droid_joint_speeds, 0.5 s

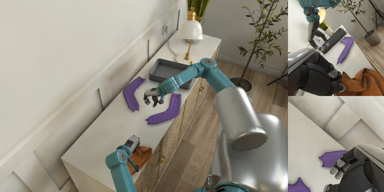R joints 103 56 -83 120 -123 89 -101, 546 -256 108, 0 1 -100, 96 -29 0, 23, tips 15 28 125, 21 66 125, 4 66 125. L joints 77 30 -56 89 104 -66 -46, 533 26 80, -1 -32 -95, 3 95 -32, 0, tips 15 -39 125, 22 -51 126, 3 -47 124. Torso joints 194. Base. Camera 296 571 1063, 23 -66 -72, -94 -33 0

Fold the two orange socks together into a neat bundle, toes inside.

[0.00, 0.00, 0.00, 0.00, 0.00, 0.00, 0.00, 0.75, 0.000, 0.000, 0.000, 0.000, 0.000, 0.000, 0.000, 0.000, 0.000, -0.21, 0.04, 0.13, -0.26, 0.27, -0.22, -0.61, 1.00, -0.002, 0.012, 0.008, 0.003, -0.010, 0.008, 0.000, -0.007, 0.003, 0.001, 0.000, 0.000, 0.000]
